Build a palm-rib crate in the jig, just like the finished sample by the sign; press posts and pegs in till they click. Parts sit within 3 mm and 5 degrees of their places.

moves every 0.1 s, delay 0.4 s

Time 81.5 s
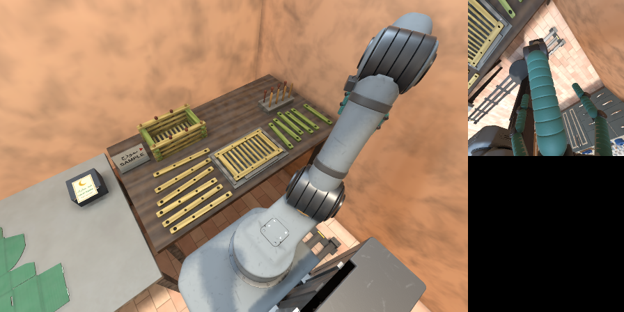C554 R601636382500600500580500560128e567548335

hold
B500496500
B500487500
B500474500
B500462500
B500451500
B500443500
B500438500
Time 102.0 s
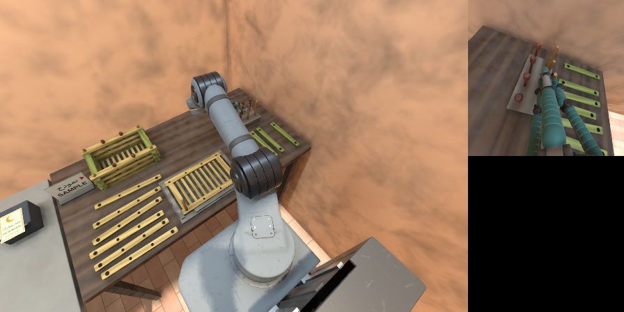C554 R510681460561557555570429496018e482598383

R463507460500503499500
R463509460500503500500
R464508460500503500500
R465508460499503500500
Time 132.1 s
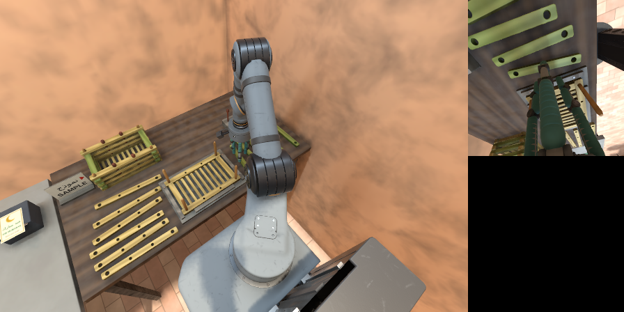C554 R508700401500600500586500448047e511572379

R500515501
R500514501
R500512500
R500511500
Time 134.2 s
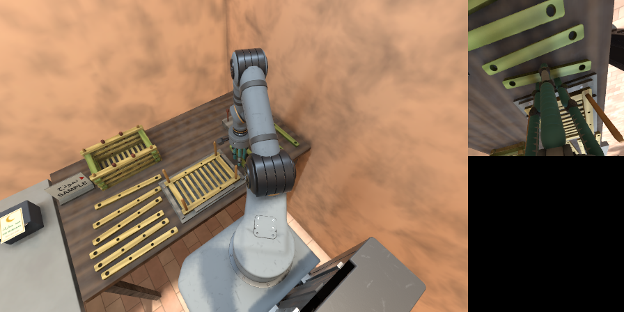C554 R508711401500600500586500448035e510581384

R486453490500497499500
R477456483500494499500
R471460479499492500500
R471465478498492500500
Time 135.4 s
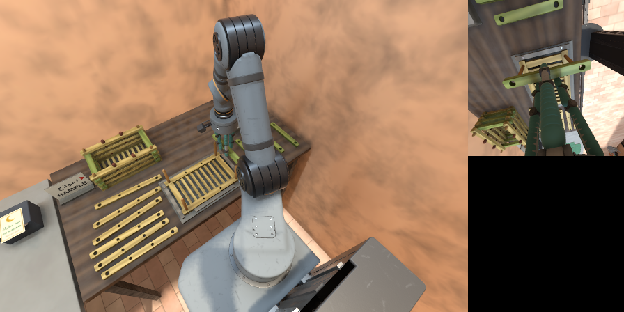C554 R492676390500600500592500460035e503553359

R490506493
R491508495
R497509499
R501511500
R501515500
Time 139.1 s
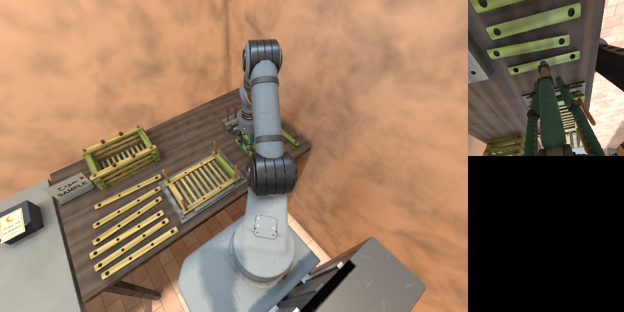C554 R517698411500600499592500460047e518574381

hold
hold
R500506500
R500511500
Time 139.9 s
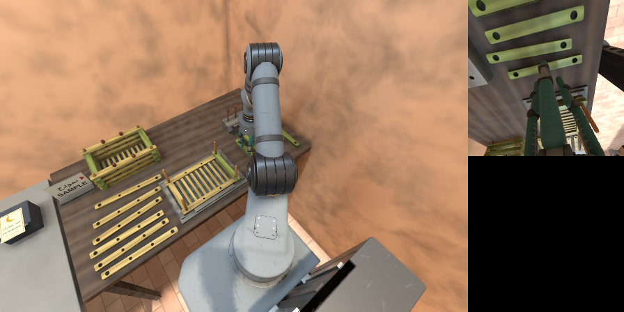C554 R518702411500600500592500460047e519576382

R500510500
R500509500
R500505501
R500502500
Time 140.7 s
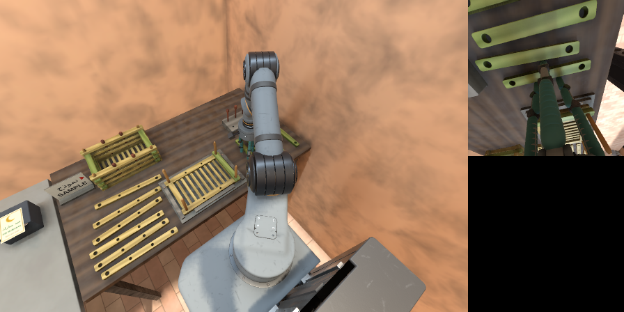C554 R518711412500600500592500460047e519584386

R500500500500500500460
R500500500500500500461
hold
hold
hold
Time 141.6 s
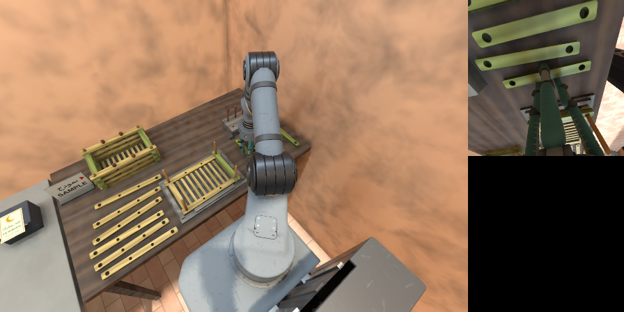C554 R518711412500600500592500461036e519584386

R500467500
R500453500e505467479
R500446499
R498446497
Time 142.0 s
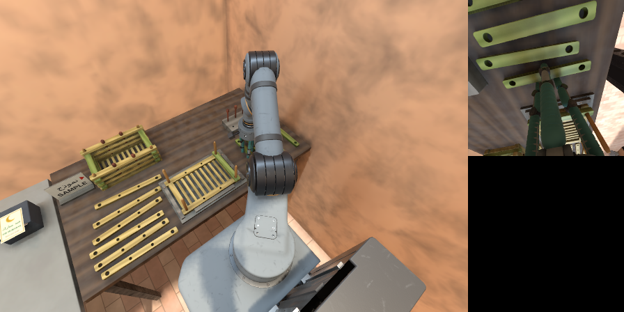C554 R518709412500600500592500461035e519582385

R487452490
R475462481
R464478472
R458493467
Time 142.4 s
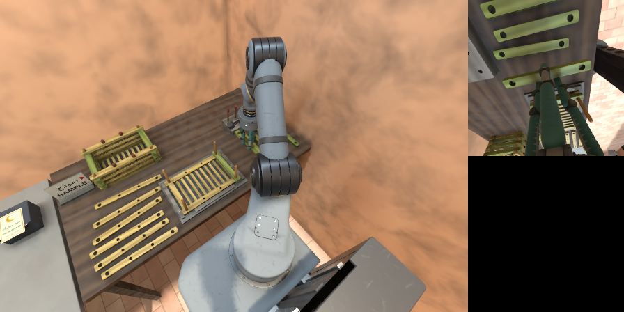C554 R518691412500600501592500461035e520569377

R455500466
R455501466
R455501465499500500500
R456501465
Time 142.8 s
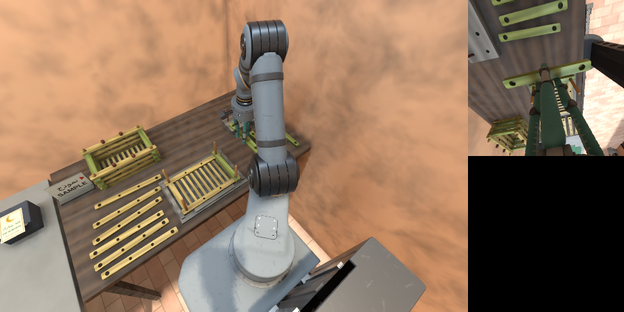C554 R509675405500600501592501461035e515556366

R456501465
R456501465
R456501465
R456500466
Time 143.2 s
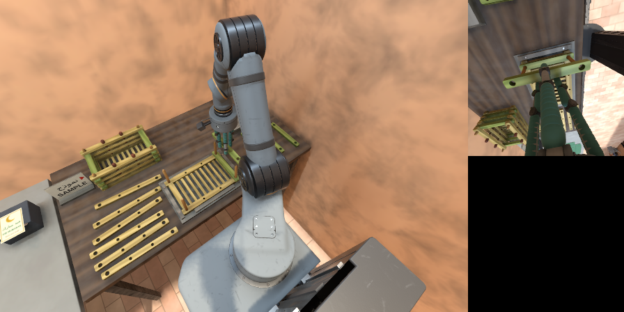C554 R490675390500600501592500461035e502552358

R456500466
R456501466
R456501466
R460501468
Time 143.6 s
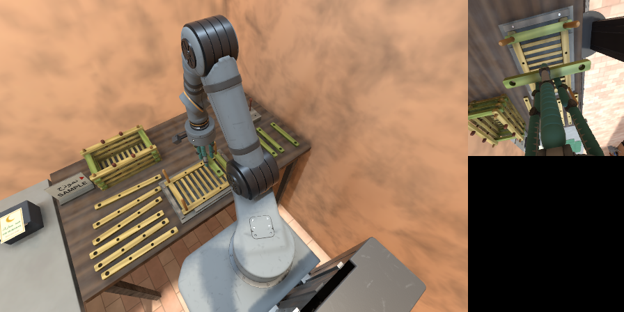C554 R471676375500600501592500461035e487550351

R469501476
R480500485
R491500493
hold
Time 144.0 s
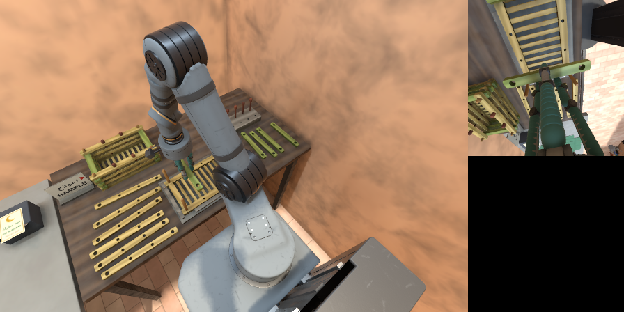C554 R452676360500600500592500461035e473550341

hold
hold
hold
R495502497
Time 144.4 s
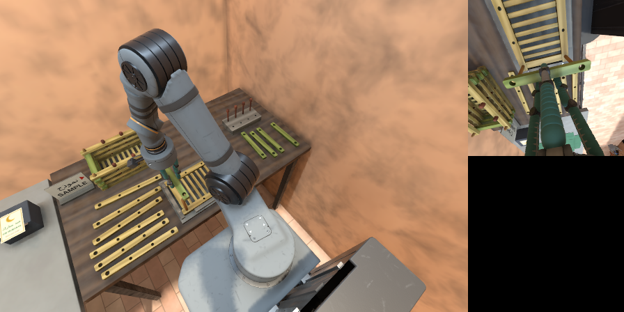C554 R442676352500600500592500461035e466551337

R491505494
R492507495
R497508498
R500511500
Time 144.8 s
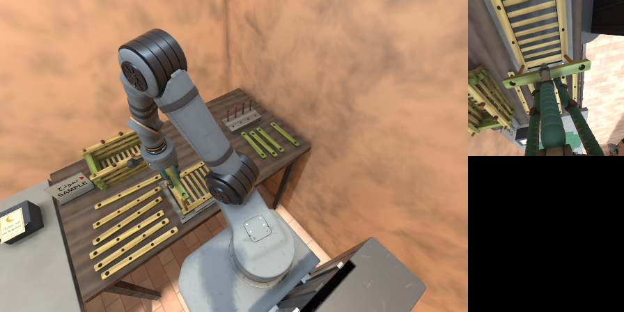C554 R442676352500600500592500461035e466551337

R501515500
R500522500
R500529500
R500532500
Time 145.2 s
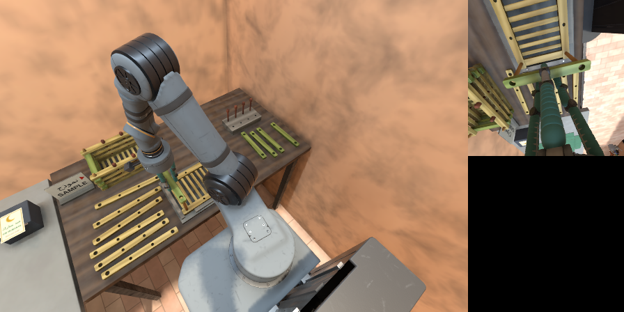C554 R440679351500600500592500461035e463553337

R500532500
R500530500
R500527500
R500518500
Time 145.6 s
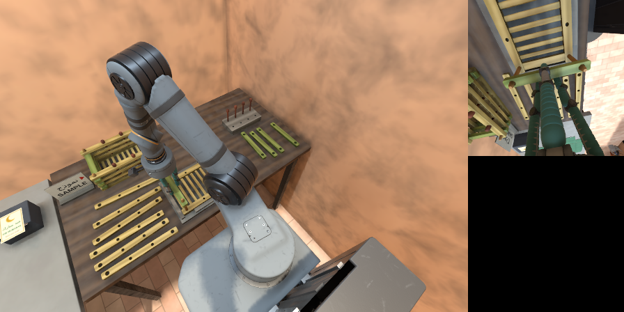C554 R440688351500600500592500461035e456559340

R501510500
R501504500
hold
hold
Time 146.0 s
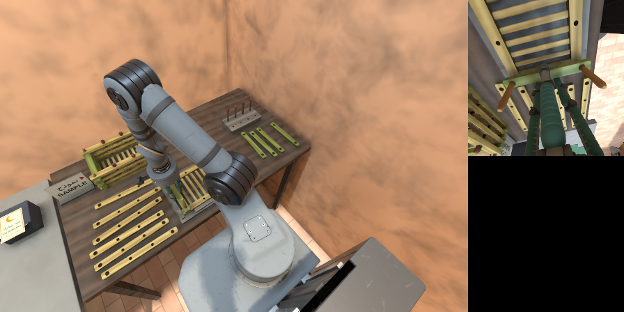C554 R440702351500600500592500461035e448570345

R500501500500501500515
R500501500500500500512
hold
hold
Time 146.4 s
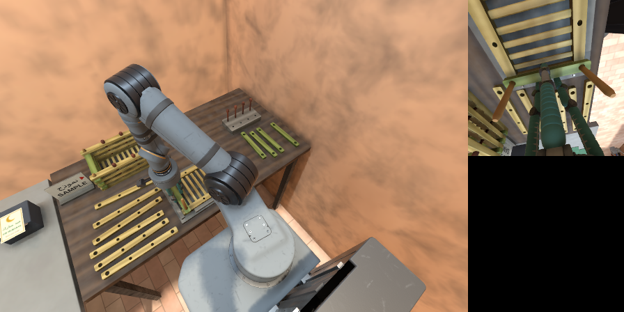C554 R440704351500600500592500461035e447572346

hold
hold
R500495500
R500487500
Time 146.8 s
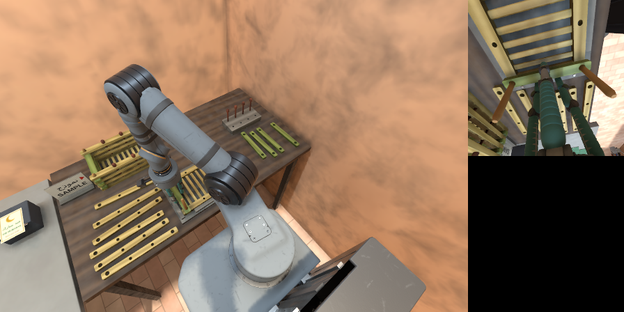C554 R440704351500600500592500461046e447572346

R499482498500499500500
R497483493500496500500
R496485490500493500500
R495488487500490500500e484486484
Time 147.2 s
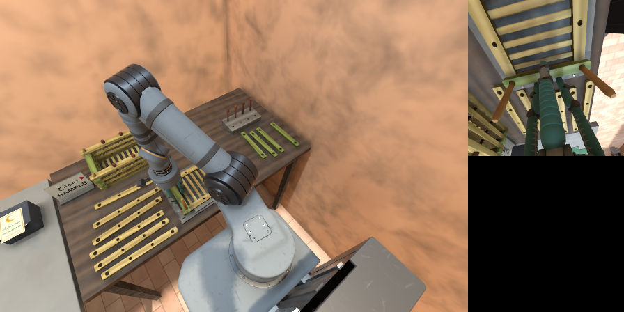C554 R440704351500600500592500461047e447571346

R493494483500486500500e476491482
R490499477500482499500e478497476
R490499470500478499500e485498467
R489495467500475499500e487496462
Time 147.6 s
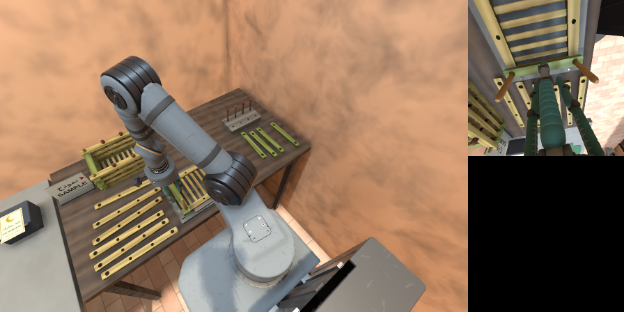C554 R439696348499600500594501466047e450565341

R489497469501476499500e487499465
R489500474500479500500
R489501478500481500500
R490502477500481499500
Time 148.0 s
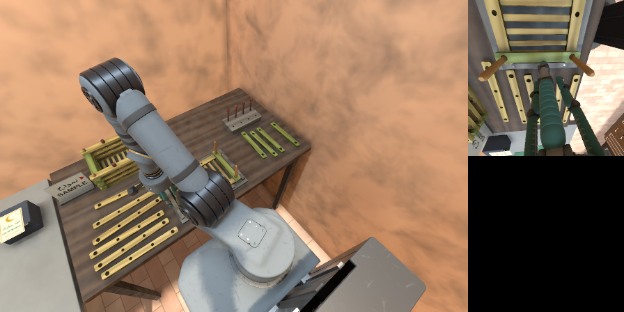C554 R436696341499600500599501486047e443563334

R491501474500481499500
R490501474500481500500
R490501476500481500500
R490502476500481500500
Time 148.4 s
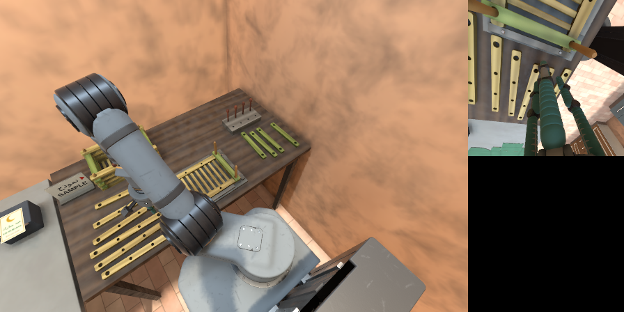C554 R431696329499600500598501519047e438563322

R490502475500481500500
R490501475500480500500
R491501476500480500500
R491501476500481500500
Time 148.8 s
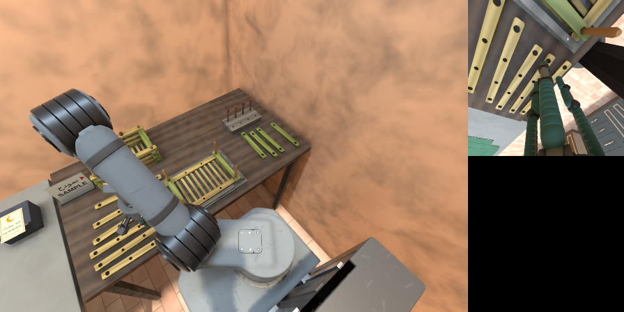C554 R427696318500600500589500546047e434564312

R490501475499481500500
R490501475499481500500
R491503478500482500500
R493505481500485500500
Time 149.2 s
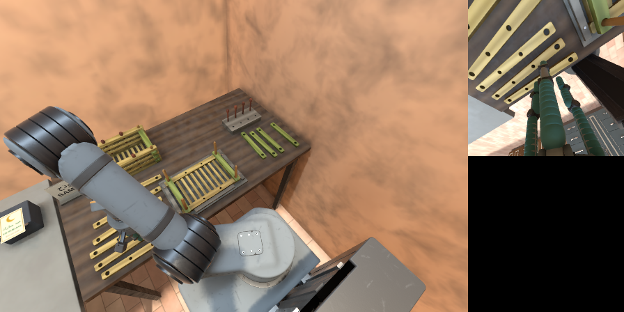C554 R423697308500600501571499570047e430564302

R495508488500491500500
R498509495
R500506499499499501500
R500501500
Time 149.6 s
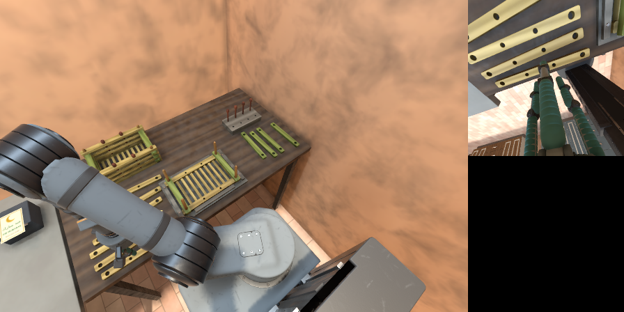C554 R419697297500600500549499587047e427565293

R500499500500500500500
hold
hold
R499505501
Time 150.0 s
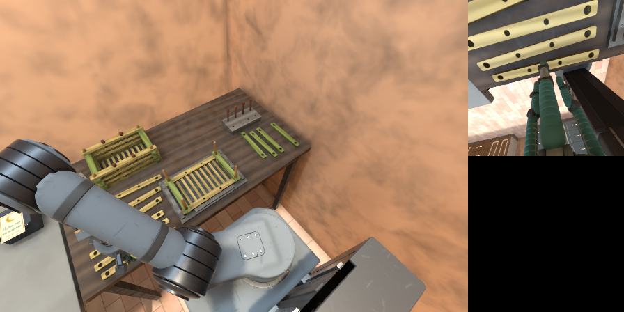C554 R417700294500600500541500591047e426568290

R500511501
R500514501
R500514501
R500513501
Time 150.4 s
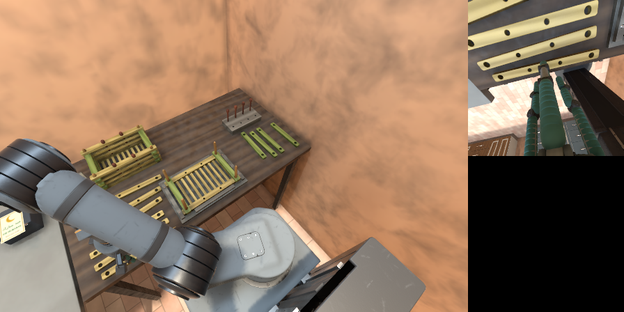C554 R417700294500600500541500591047e425568290

R500511500
R500510500
R499508500
R499505500
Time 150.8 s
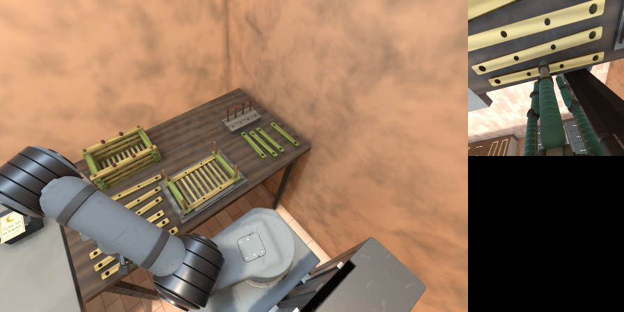C554 R417706295500600500541500591047e425573291

hold
hold
hold
R500500500500500500460
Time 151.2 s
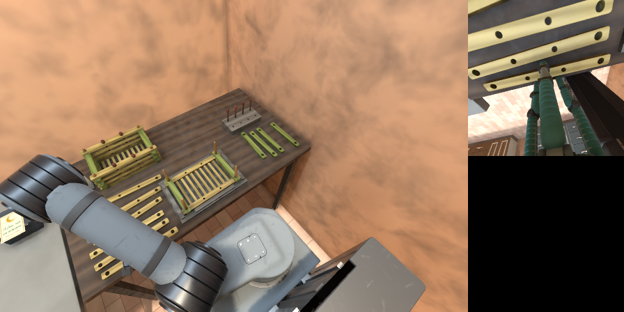C554 R417710295500600500541500591047e425578290

R500500500500500500460
R500500500500500500460
R500500500500500500460
hold
hold
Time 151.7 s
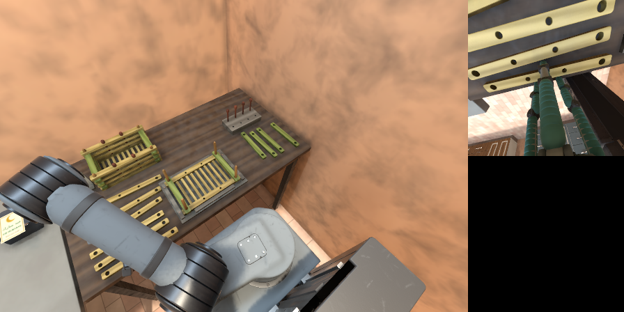C554 R417711295500600500541500591047e425578290

hold
hold
hold
hold
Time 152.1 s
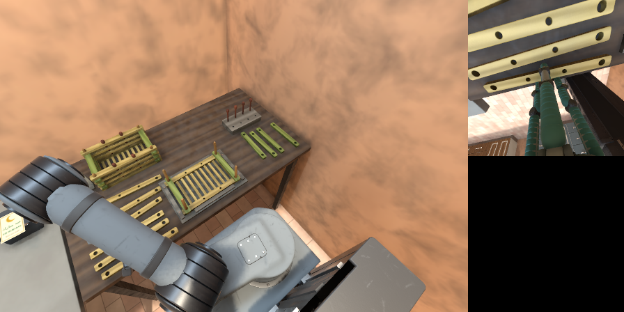C554 R417711295500600500541500591036e425578290

hold
hold
hold
hold
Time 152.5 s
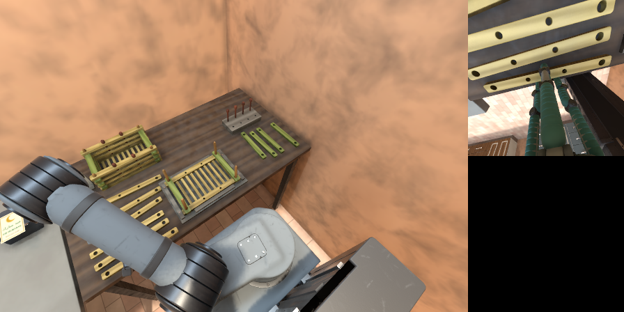C554 R417711295500600500541500591035e425578290

hold
R500500499
R500497499
R500490500
R500479501e505481499
R500463500e501463504
R501451500e528459488
R503443501e543456482
R507436499e552454481
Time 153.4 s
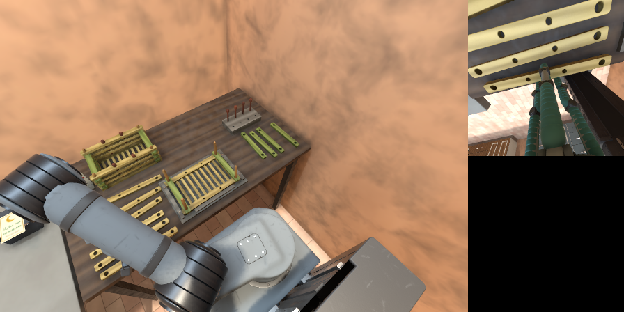C554 R417708294500600500541500591035e425577290

R514441505
R525462523
R533484537499500499500
R538496541e521494527
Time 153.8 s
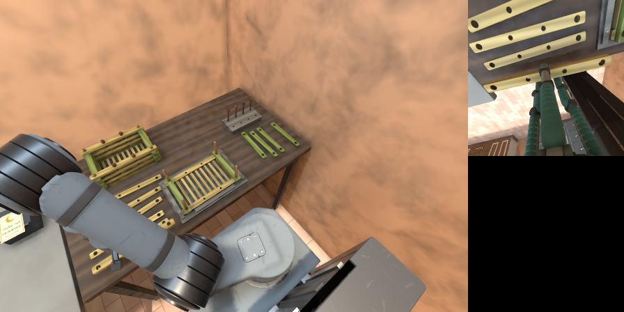C554 R418689296500600502542499591035e433562287

R541501541e520499525
R541501540e521502522
R541501540e522504520
R540501541501499499500e522503522
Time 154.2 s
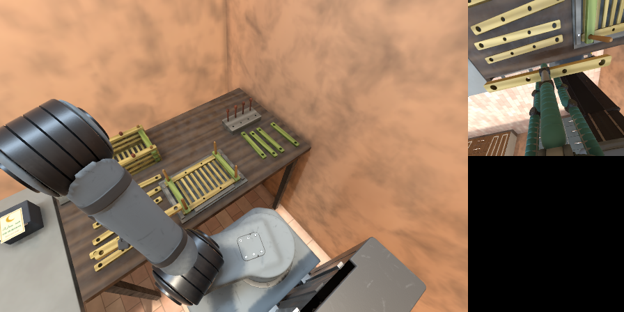C554 R429675306499600500541501591035e450549288

R541501542e521501527
R542501542e521502529
R541501542
R540501541
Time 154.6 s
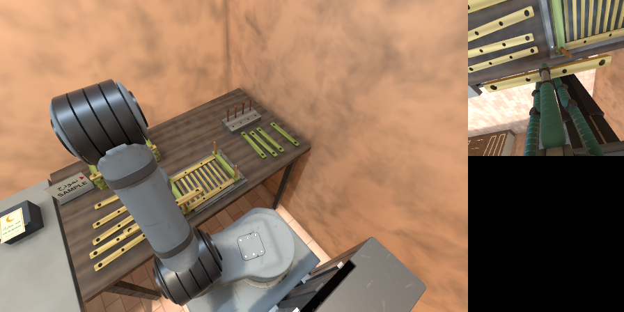C554 R445675323499600499541501591035e459549299

R539501540
R536501536
R527501526
R517500517501499499500
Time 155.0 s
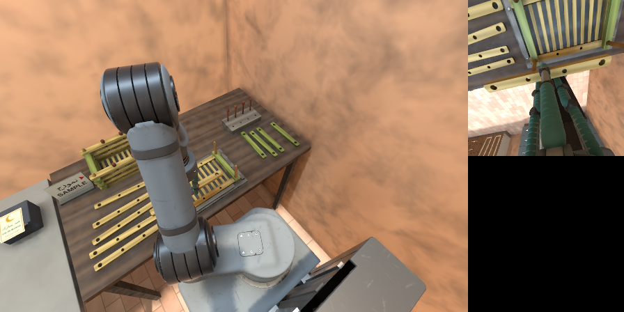C554 R462675341499600499540501591035e468549312

R507500507
hold
R500500500
hold
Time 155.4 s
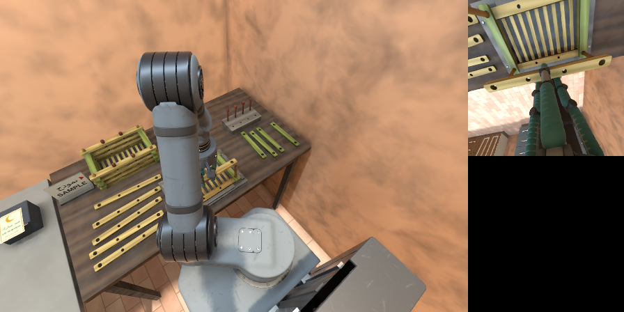C554 R476676354499600499540501592035e476551323

hold
hold
R504502494
R508504490
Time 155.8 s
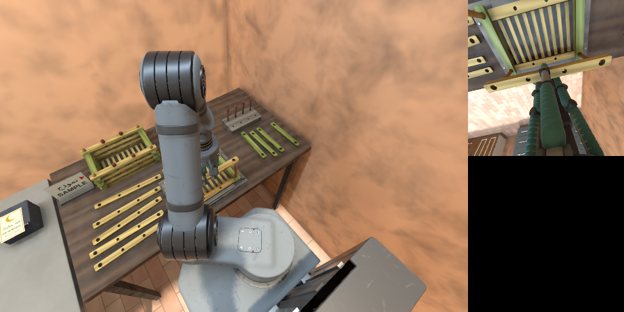C554 R477676356500600500540500592035e477551325

R507506493
R503508498
R500510500
R499512501
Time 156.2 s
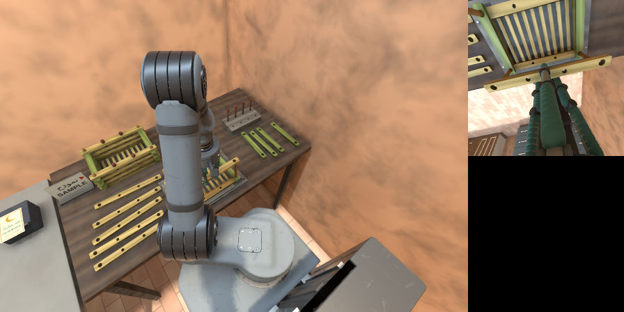C554 R478676354500600500540500592035e478551324

R500519500
R500526500
R500529500
R500529500
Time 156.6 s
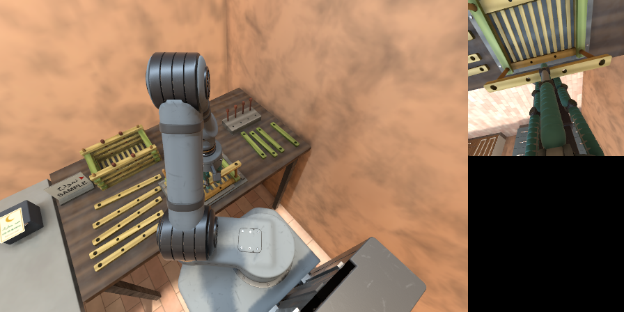C554 R479680353500600500539500592035e479553326

R500526500
R500521500
R500515500
R500509500
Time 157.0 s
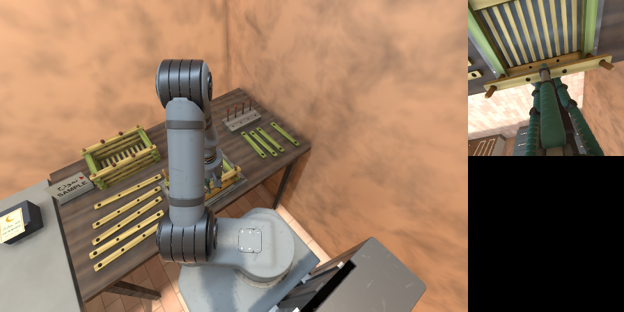C554 R479691353500600500540500592035e479560334

hold
hold
hold
R500501500500500500515
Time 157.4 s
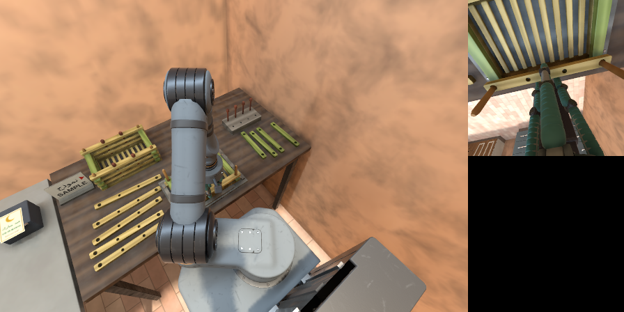C554 R479700353500600500540500592035e479568340

R500501500500500500512
hold
hold
hold
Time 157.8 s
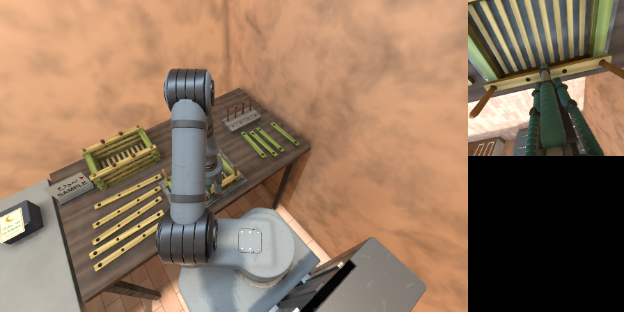C554 R479700353500600500540500592035e479569341

hold
R500495500
R500487500e499490490
R498474500e499480479
R496459500
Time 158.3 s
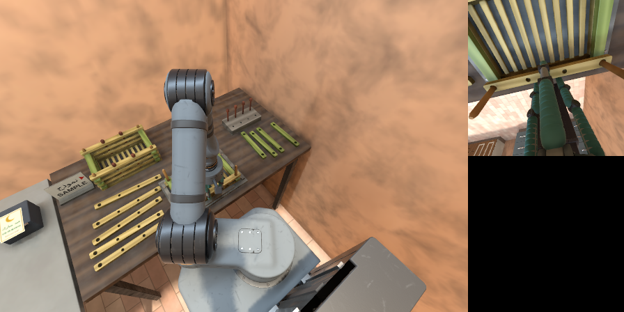C554 R479700353500600500540500592047e479569341

R484459500
R466472501
R450488502499501500500
R444500502499502500500
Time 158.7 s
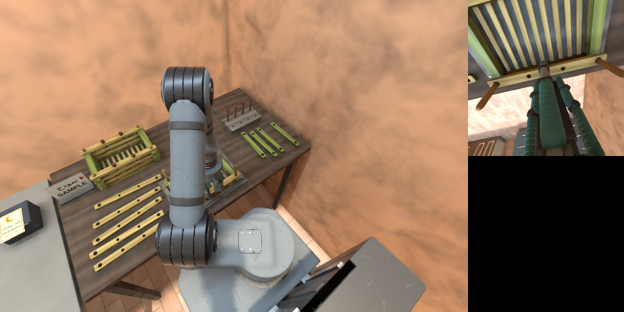C554 R479695353500600500540500592047e478564336

R443505502
R443506502500501501500
R443507502500501501500
R442507502500502501500
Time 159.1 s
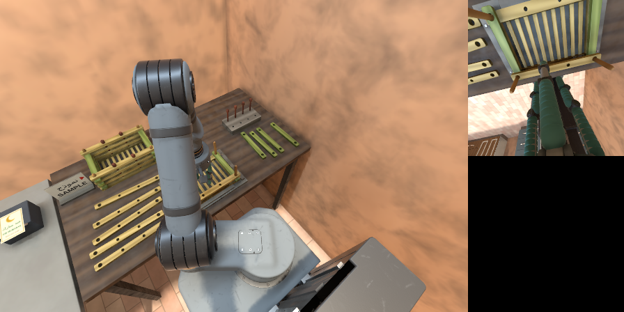C554 R466682354500600501540499592047e470556326

R442507502
R443506502501501501500
R443506502501501501500
R443507503
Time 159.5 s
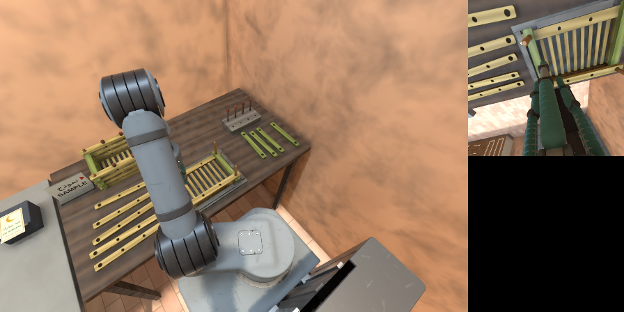C554 R442685354501600500542500591047e455561325

R443507503500502502500
R443507503
R448511502
R457520502500501501500
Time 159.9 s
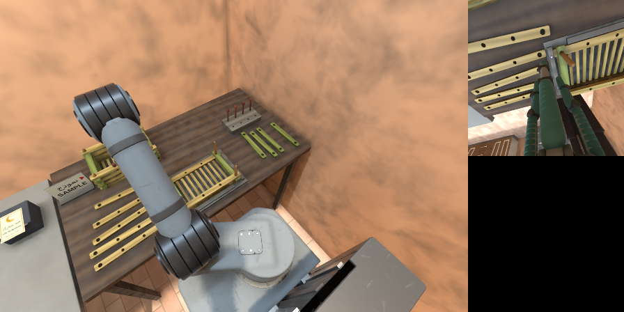C554 R418687355501600500544499590047e441569324

R472525502
R487524502
R497516501501500502500
hold
